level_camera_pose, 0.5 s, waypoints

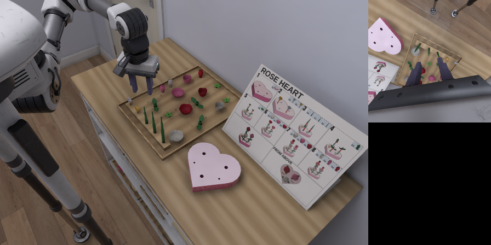R -133 582 635, 0 100 0, -97 0 22, 40. Base. Camera 858, 0 76 65, 100 0 0
R467645409500600500403500522040 B500500500

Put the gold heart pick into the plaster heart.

R458668430500600500406500466024
